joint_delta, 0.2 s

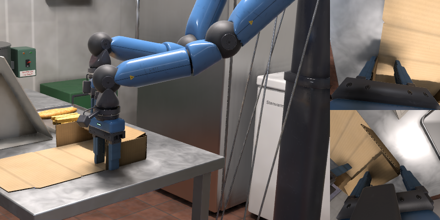R joints -2 16 85 10 -94 18, 556 -159 73, 11 18 -98, -24 -95 -20, 84. L joints -18 39 38 1 -78 -146, 605 42 14, -1 -1 -100, 27 -96 1, 52. Torso joints 819. Base. Camera 1126 1331 512, -46 -85 -25, -89 46 4

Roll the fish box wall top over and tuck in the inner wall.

R484525455472496492505 L496531413494533501501 T499 B500500500
